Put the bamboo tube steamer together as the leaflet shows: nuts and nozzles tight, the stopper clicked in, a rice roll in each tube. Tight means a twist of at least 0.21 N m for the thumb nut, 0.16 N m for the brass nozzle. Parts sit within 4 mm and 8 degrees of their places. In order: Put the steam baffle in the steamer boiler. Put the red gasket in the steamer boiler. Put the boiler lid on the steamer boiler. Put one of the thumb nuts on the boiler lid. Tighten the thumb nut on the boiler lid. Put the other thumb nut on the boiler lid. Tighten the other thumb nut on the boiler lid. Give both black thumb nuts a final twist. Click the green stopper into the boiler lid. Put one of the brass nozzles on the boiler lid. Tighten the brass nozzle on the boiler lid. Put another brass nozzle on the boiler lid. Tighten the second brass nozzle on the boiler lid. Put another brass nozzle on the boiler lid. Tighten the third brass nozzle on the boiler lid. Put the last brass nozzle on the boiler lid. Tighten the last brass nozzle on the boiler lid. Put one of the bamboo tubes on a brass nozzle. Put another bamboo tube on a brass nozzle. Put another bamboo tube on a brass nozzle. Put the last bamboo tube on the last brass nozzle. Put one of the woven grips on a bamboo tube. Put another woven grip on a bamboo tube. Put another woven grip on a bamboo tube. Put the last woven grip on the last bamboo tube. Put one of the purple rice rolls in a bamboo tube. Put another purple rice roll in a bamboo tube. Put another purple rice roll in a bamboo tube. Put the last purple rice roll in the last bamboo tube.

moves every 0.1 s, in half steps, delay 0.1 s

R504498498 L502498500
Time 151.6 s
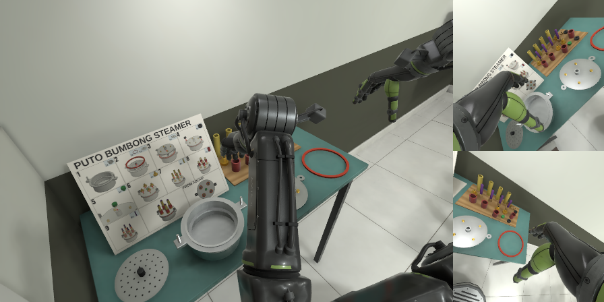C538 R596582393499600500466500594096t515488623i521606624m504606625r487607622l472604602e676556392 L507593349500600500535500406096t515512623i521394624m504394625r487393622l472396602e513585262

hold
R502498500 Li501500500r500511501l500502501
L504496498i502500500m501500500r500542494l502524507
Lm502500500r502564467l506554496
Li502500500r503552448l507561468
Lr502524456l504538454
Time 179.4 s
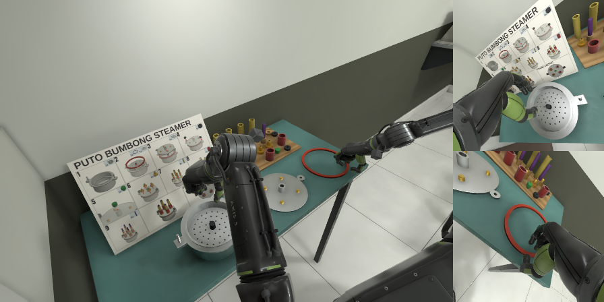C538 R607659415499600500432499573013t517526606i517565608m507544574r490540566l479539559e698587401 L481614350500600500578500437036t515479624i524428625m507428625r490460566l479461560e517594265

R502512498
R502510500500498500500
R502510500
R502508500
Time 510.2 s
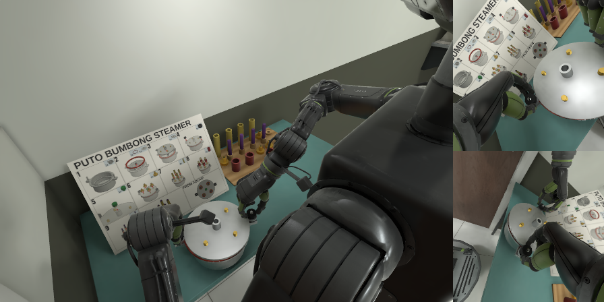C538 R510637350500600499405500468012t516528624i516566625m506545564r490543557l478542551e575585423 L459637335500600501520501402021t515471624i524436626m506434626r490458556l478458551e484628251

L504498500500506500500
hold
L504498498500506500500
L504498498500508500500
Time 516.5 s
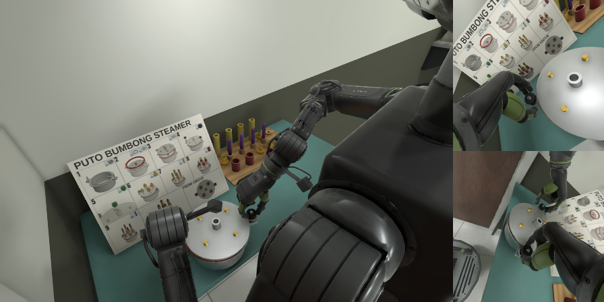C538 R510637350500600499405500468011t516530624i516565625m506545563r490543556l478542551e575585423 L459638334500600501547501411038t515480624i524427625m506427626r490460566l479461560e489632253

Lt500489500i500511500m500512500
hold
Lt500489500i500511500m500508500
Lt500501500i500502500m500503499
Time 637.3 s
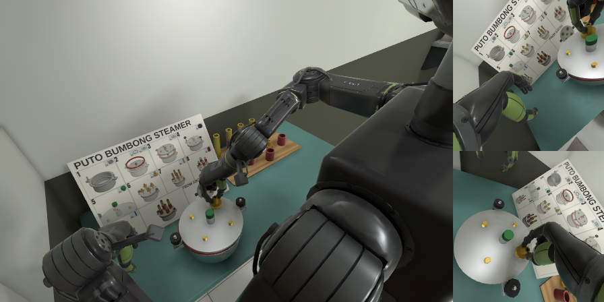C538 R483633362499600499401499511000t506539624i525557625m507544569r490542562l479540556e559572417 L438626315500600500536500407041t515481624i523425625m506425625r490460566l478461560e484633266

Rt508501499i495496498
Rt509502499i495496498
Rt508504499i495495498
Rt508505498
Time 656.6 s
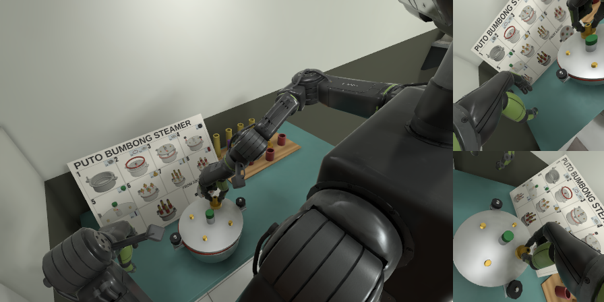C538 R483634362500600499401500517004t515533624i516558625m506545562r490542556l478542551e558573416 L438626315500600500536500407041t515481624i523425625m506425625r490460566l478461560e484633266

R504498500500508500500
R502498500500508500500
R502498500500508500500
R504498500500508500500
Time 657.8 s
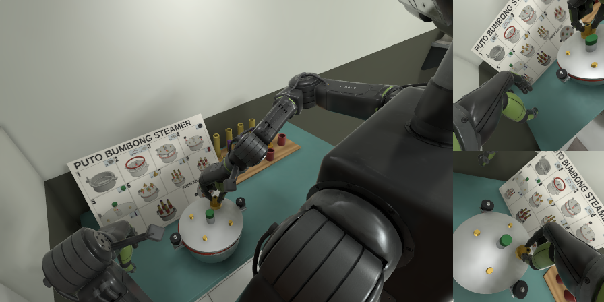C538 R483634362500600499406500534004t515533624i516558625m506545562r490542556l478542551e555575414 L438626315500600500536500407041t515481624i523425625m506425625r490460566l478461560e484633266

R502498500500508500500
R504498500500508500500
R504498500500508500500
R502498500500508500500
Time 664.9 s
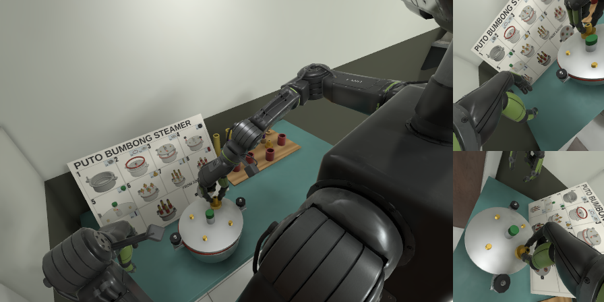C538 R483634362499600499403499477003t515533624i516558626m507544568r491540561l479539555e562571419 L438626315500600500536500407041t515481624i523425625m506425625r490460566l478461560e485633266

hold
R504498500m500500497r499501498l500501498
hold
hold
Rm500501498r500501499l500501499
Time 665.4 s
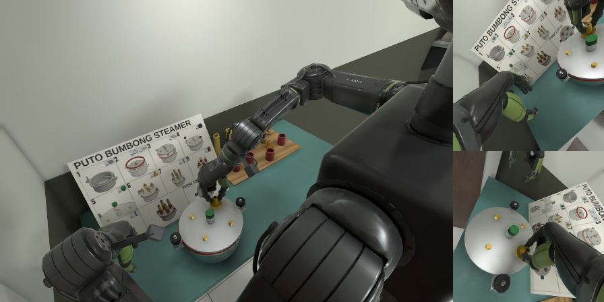C538 R483634362500600499403499477003t515533624i516558626m507544564r490541558l479541552e563571419 L438626315500600500536500407041t515481624i523425625m506425625r490460566l478461560e485633266

hold
R502498500
Rr500501499
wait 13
R504498500500502500500
R504498500500504500500
R504498500500506500500
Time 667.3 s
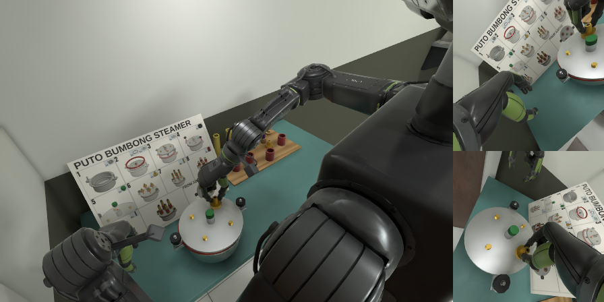C538 R483634362500600499403499478004t515533624i517558626m507545562r490542556l478542551e562571419 L438626315500600500536500407041t515481624i523425625m506425625r490460566l478461560e485633266

R504498500500508500500
R504498500500508500500
R504498500500508500500
R504498500500508500500
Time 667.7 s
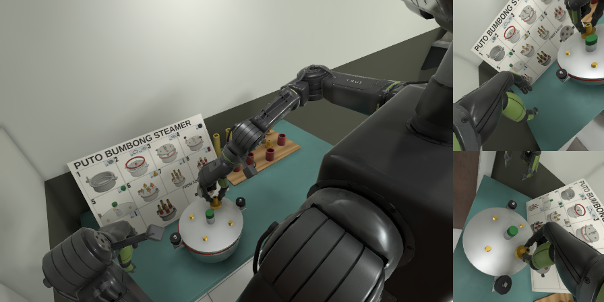C538 R483634362500600499402499483004t514533624i517558626m507545562r490542556l478542551e562572419 L438626315500600500536500407041t515481624i523425625m506425625r490460566l478461560e485633266

R502498500500508500500
R502498500500508500500
R504498500500508500500
R504498500500506500500
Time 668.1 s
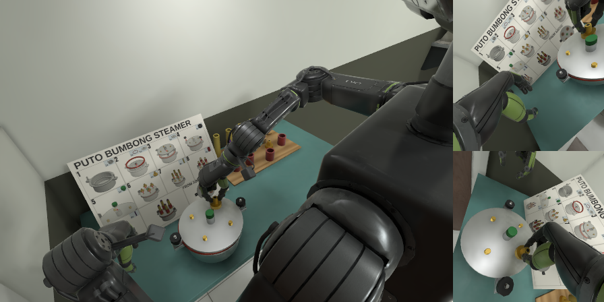C538 R483634362500600499401499489004t513533624i517558626m507545562r490542556l478542551e562573419 L438626315500600500536500407041t515481624i523425625m506425625r490460566l478461560e485633266

R504498500500506500500t506530487r500501499
R504498500500508500500
R504498502500508500500
R504498502500508500500
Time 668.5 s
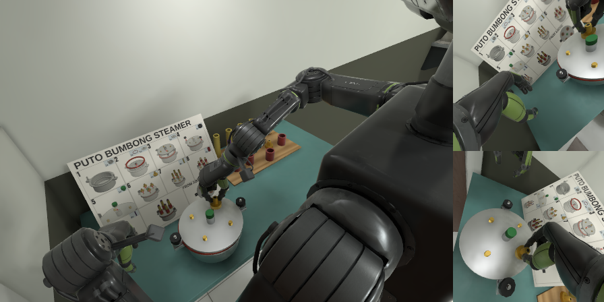C538 R483634362500600499400499494004t513533624i517558626m507545562r490543556l478542551e561573418 L438626315500600500536500407041t515481624i523425625m506425625r490460566l478461560e485633266

R504498500500508500500t508530487
R504498500502508500500
R502498502502508500500
R504498500500506500500
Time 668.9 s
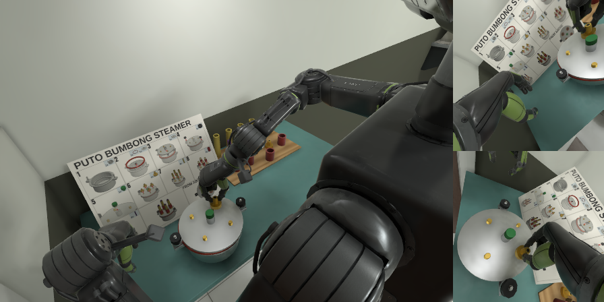C538 R483634362499600499400499500003t513533624i517558626m507545562r490543556l478542551e561574418 L438626315500600500536500407041t515481624i523425625m506425625r490460566l478461560e485633266

R504498500500504500500
R504498500500504500500
hold
R504498500500502500500
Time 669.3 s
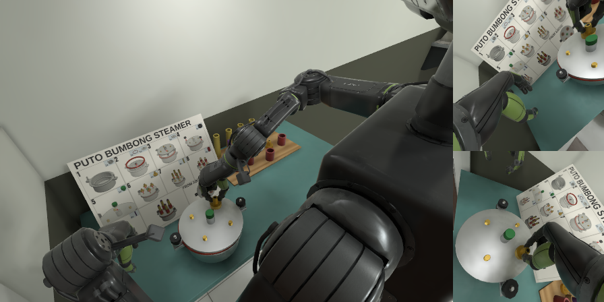C538 R483634362499600499400499504004t513533624i517558626m507545562r490543556l478542551e560575418 L438626315500600500536500407041t515481624i523425625m506425625r490460566l478461560e485633266

R504498500500502500500t509531486i505469484
R504498500500504500500
hold
R504498500500502500500
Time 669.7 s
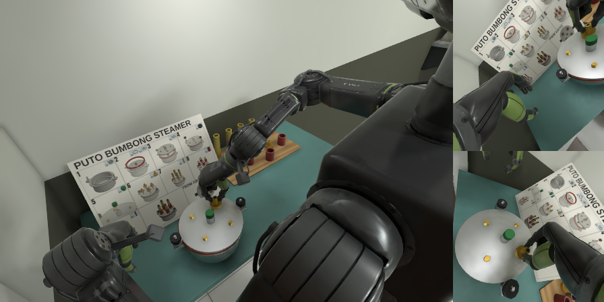C538 R483634362499600499400499506004t514533624i517558626m507545562r490543556l478542551e560575417 L438626315500600500536500407041t515481624i523425625m506425625r490460566l478461560e485633266

R504498500500502500500
R504498500500504500500
hold
R504498500500502500500
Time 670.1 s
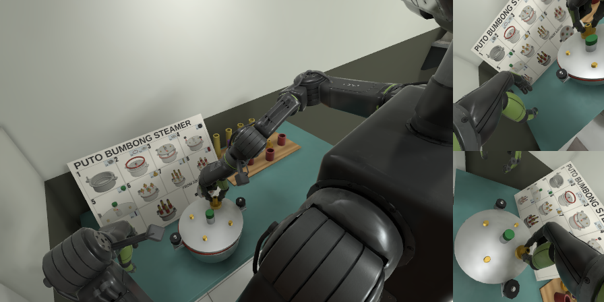C538 R483634362499600499400499508004t514533624i516558626m507545562r490543556l478542551e560575417 L438626315500600500536500407041t515481624i523425625m506425625r490460566l478461560e485633266

R504498500500502500500
R504498500500504500500
hold
R502498500500502500500
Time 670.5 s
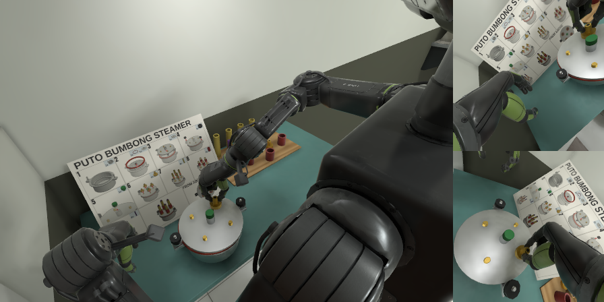C538 R483634362499600499400499510004t514533624i516558626m507545562r490543556l478542551e560575417 L438626315500600500536500407041t515481624i523425625m506425625r490460566l478461560e485633266

R504498500500502500500
R504498500500504500500
hold
R504498500500502500500
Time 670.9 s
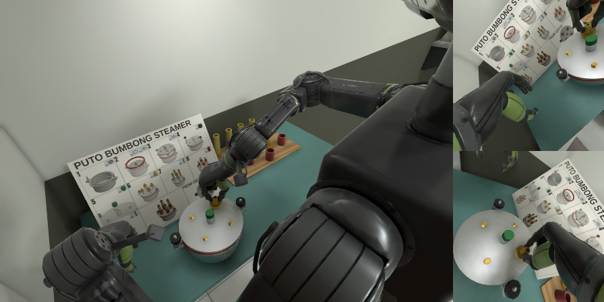C538 R483634362499600499401499511004t514533624i516558626m507545562r490543556l478542551e559575417 L438626315500600500536500407041t515481624i523425625m506425625r490460566l478461560e485633266

R504498500500504500500
hold
R502498500500502500500
R504498500500502500500
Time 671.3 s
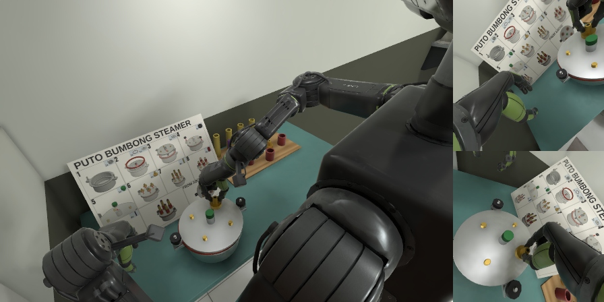C538 R483634362499600499401500514004t514533624i516558626m507545562r490543556l478542551e559576417 L438626315500600500536500407041t515481624i523425625m506425625r490460566l478461560e485633266

hold
R502498500500504500500t509530486
hold
hold
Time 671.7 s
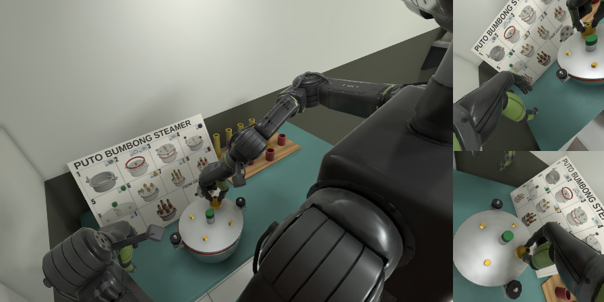C538 R483634362499600499401500515004t514533624i516558626m507545562r490543556l478542551e559576416 L438626315500600500536500407041t515481624i523425625m506425625r490460566l478461560e485633266

Rt506524491i504476489
Rt501508498i501491497
Rt499499500i500501500
Rt499497500i500503500
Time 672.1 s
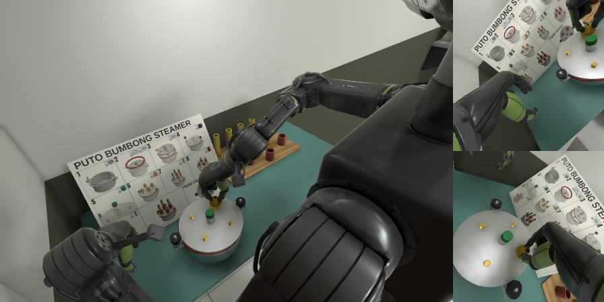C538 R483634362499600499401500516005t516532624i516558626m507545562r490543556l478542551e559576416 L438626315500600500536500407041t515481624i523425625m506425625r490460566l478461560e485633266

Rt500496500i500505500
R504498500t500488499i500514499m500499505r500498504l500500503
Rt500490500i499512500m500499504l500499503
Rt500495500i499508500m500499508r500498507l501498506
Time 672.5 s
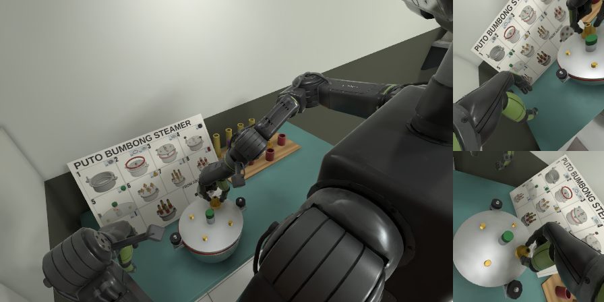C538 R483634362500600499401500516017t515524624i516568625m507544565r490542558l478541552e559576416 L438626315500600500536500407041t515481624i523425625m506425625r490460566l478461560e485633266

Ri499501500m500499507l500499503
Rm500500506l500500503
Rm500500504r500500502l500500502
Rr500500502
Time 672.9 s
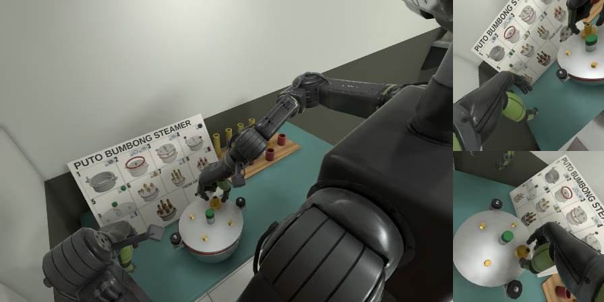C538 R483634362500600499401500516021t515521624i515572625m507543573r490541563l478540557e559576416 L438626315500600500536500407041t515481624i523425625m506425625r490460566l478461560e485633266

Rr500500503l501499502
hold
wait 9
R502498500500486500500
R502498500500472500500
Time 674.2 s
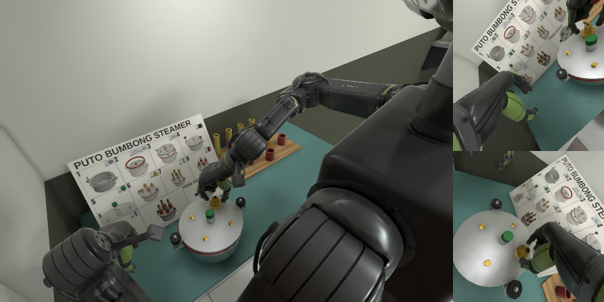C538 R483634362500600499401500515021t515521624i515572625m507543574r490541566l479539559e559576416 L438626315500600500536500407041t515481624i523425625m506425625r490460566l478461560e485633266

R502498500500468500500
R504498500500468502500
R502496500500466502500
R502496500500466500500
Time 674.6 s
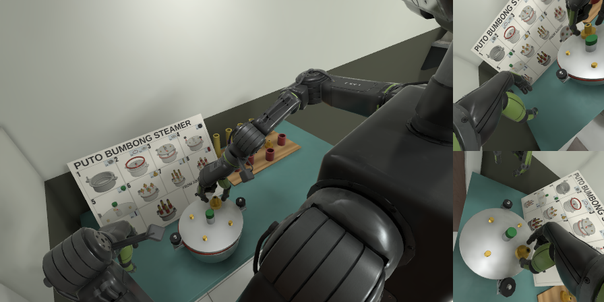C538 R483634362500600499400499491021t515521624i515572625m507543574r490541566l479539559e561574418 L438626315500600500536500407041t515481624i523425625m506425625r490460566l478461560e485633266

R502498500500468500500
R502500500500468500500
R502498500500466500500
R502496500500466500500
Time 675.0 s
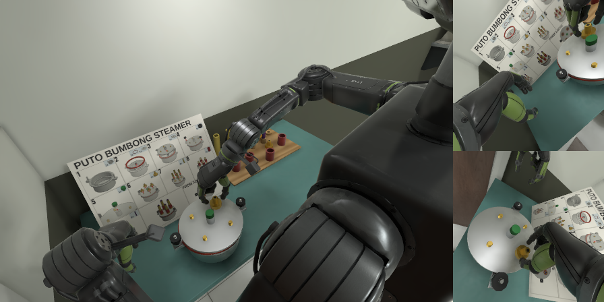C538 R483634362500600499406500466021t515521624i515572625m507543574r490541566l479539559e563572419 L438626315500600500536500407041t515481624i523425625m506425625r490460566l478461560e485633266

R504498500500468500500
R504498500500470500500
R502498500498482500500e498494500
hold
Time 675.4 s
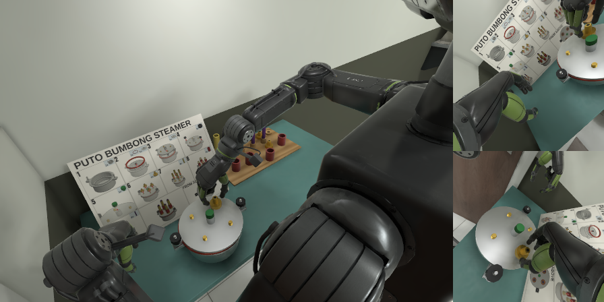C538 R483634362500600499416500446021t515521624i515572625m507543574r490541566l479539559e563570420 L438626315500600500536500407041t515481624i523425625m506425625r490460566l478461560e485633266

R504498500500498500500
hold
hold
Rt500504500i500495500
hold
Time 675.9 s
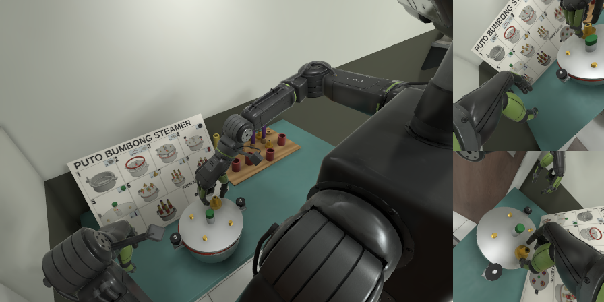C538 R483634362501600499417500445021t515521624i515572625m507543574r490541566l479539559e563569420 L438626315500600500536500407041t515481624i523425625m506425625r490460566l478461560e484634266

Rt500504500i500495500
Rt500504500i500495500
Ri500495500
Rt500503500i501495500
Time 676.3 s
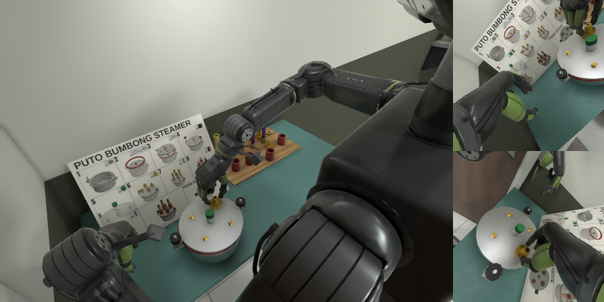C538 R483634362501600499417500445014t515526624i515566626m507543574r490541566l479539559e563569420 L438626315500600500536500407041t515481624i523425625m506425625r490460566l478461560e484634266

Rt500503500i501494500
Rt500504500i501495500
Ri500495500
Rt500504500i500499499
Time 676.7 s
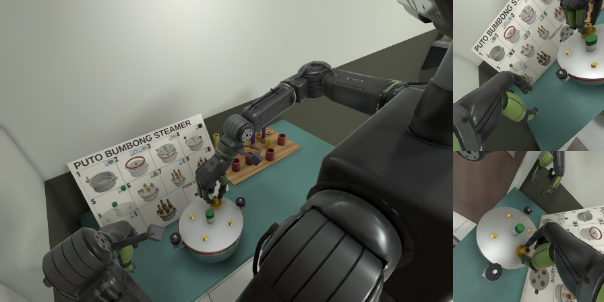C538 R483634362501600499417500445007t515530624i516561626m507543574r490541566l479539559e563569420 L438626315500600500536500407041t515481624i523425625m506425625r490460566l478461560e484634266

Rt500506498i501492497r500500499
Rt501517494i503481492m500500497r500500497l500500498
Rt503528488i506470486
Rt503530487i506469484m500500497r500500497l500500497
Rt502522492i504476490m500500497r500500497
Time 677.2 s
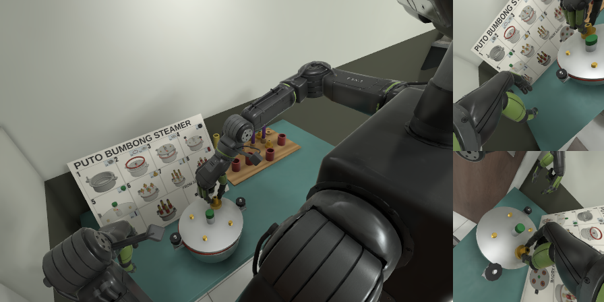C538 R483634362501600499417500445004t515532624i516559625m507543572r490541564l479539558e563569420 L438626315500600500536500407041t515481624i523425625m506425625r490460566l478461560e484634266

Rt501514495i503484494m500500497l501501497
Rt501512496i502486495m500500497r500500497
Rt501515495i501482493m500500497r500500497l500501498
Rt502519493i503479491m500500497l500500498
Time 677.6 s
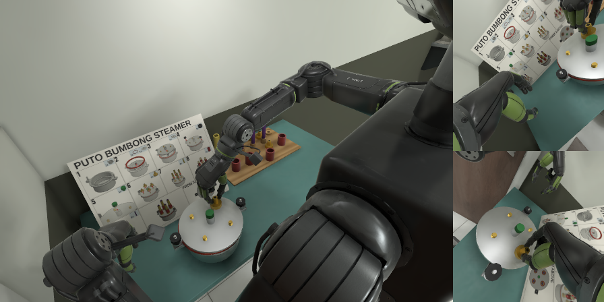C538 R483634362500600499417500445004t515532624i517559625m507544569r490540561l479540555e563569420 L438626315500600500536500407041t515481624i523425625m506425625r490460566l478461560e484634266

Rt502517494i503481492m500500497r500501497l500500498
Rt501514496i500484494m500500497l500501498
Rt503515495i496484493
Rt504517494i499482492m500501498r499501499l500501499
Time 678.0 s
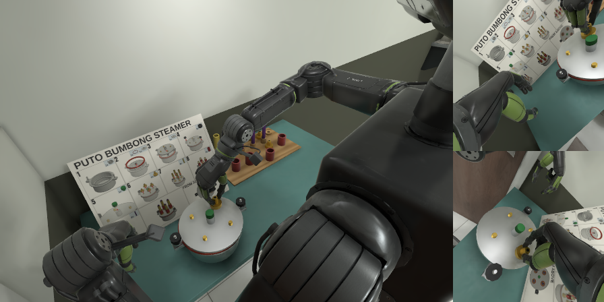C538 R483634362501600499417500445003t513532623i520558625m507544565r491541557l479540552e563569420 L438626315500600500536500407041t515481624i523425625m506425625r490460566l478461560e484634266

Rt505520493i503478491r499501499
Rt505524491i504476489l500501499
Rt505527489i505473487r500501499
Rt505529487i506470484
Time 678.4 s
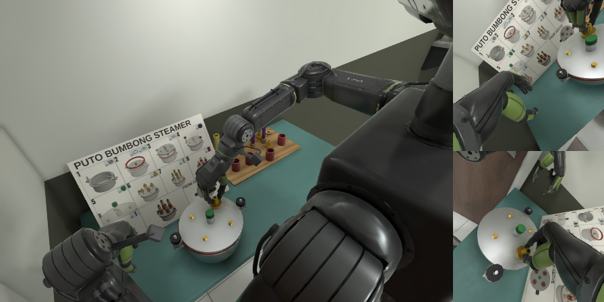C538 R483634361501600499417500445004t513532624i516558625m507545563r490542556l478542551e563569420 L438626315500600500536500407041t515481624i523425625m506425625r490460566l478461560e484634266

R500498502
hold
hold
hold
hold
hold
R502496502
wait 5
R502498500
hold
hold
R502496500500502500500
R502496500500506500500
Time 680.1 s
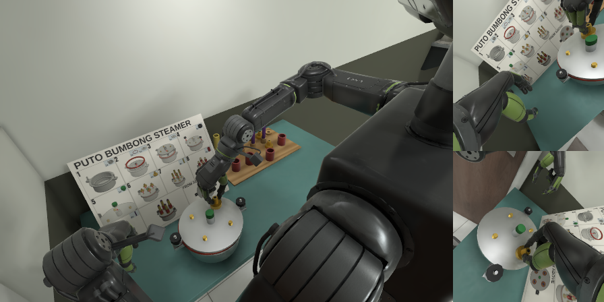C538 R483634361501600499416500445004t513532623i517557625m507545563r490543556l478542551e562569420 L438626315500600500536500407041t515481624i523425625m506425625r490460566l478461560e484634266

R502498500500506502500
R502498502500508502500
R502496502502508500500
R502496502502508500500
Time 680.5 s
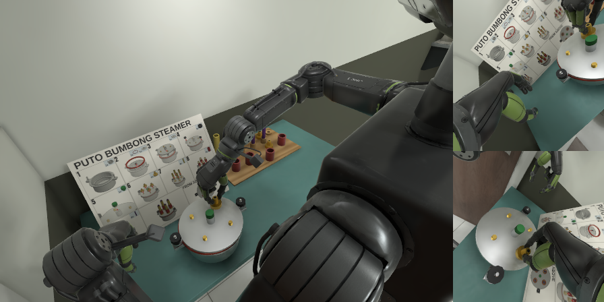C538 R483634361500600499414499450004t512532623i517557625m507545563r490543556l478542551e563570420 L438626315500600500536500407041t515481624i523425625m506425625r490460566l478461560e484634266

R502498502500508500500
R502498502500508500500
R502496502500508500500
R502496502500506500500
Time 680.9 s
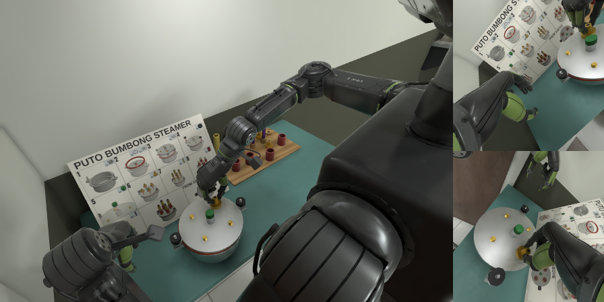C538 R483634361500600499411500454004t512532623i517557625m507545563r490543556l478542551e563569420 L438626315500600500536500407041t515481624i523425625m506425625r490460566l478461560e484634266

R502498502500506500500
Rt507529488i505471485
hold
R502496502502502500500
